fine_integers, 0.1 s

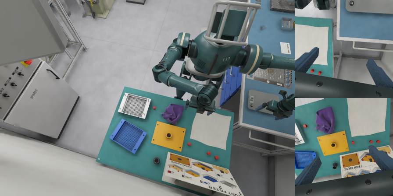R 472 -45 405, 0 0 -100, 0 100 0, 110. L 328 386 264, 2 -8 -100, 17 98 -7, 110. Base. Camera 817 -179 1251, -37 -16 -91, -28 96 -5
47215,-4505,40460,-3,31407,8,11000,32815,38573,26383,2699,31005,-1161,11000,0,0,0

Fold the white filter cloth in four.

47248,-4522,40445,-1,31414,-1,11000,33665,38389,22294,5143,30709,-1459,11000,0,-5,-1
